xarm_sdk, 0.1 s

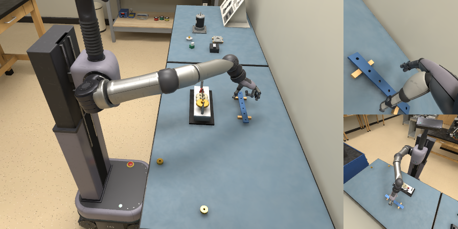R 678 56 69, 0 0 -100, 100 1 0, 81, tips 12 -10 103, 20 89 104, 5 89 105, -8 34 55. Base. Camera 414 -879 770, -5 75 -66, 100 8 0
arm.set_servo_cartesian([677.6, 56.4, 68.9, 179.9, -0.1, 90.5])
arm.set_gripper_position(850)
arm.move_thumb(12.4, -10.1, 103.3)
arm.move_index(19.6, 89.2, 104.3)
arm.move_middle(5.3, 89.2, 105.3)
arm.move_ring(-8.1, 33.8, 55.2)
base.move(0.0, 0.0, 0.0)

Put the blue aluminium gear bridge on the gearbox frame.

arm.set_servo_cartesian([677.5, 57.0, 58.9, 179.9, -0.1, 90.5])
arm.set_gripper_position(694)
arm.move_thumb(12.4, 0.5, 104.4)
arm.move_index(19.6, 77.6, 105.3)
arm.move_middle(5.3, 76.7, 105.3)
arm.move_ring(-8.1, 33.8, 55.3)
base.move(0.0, -0.1, 0.0)
